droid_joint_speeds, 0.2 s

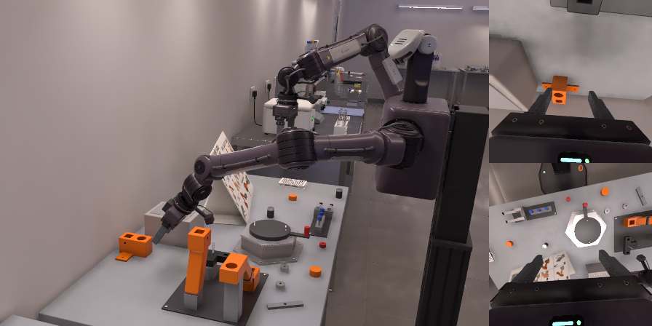R joints 153 -2 -127 93 -46 60 -172, 441 41 1165, 0 0 -100, 0 100 0, 110. L joints 94 43 -119 64 -37 -3 121, 722 368 900, 56 5 -83, -9 100 0, 70. Torso joints 732. Base. Camera 43 1473 1525, 34 -90 -29, -93 -36 4

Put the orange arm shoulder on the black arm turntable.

[0.00, 0.00, 0.00, 0.00, 0.00, 0.00, 0.00, 0.00, -0.22, -0.18, 0.07, -0.25, 0.33, -0.12, -0.02, 0.40, 0.000, 0.000, 0.000, 0.00]
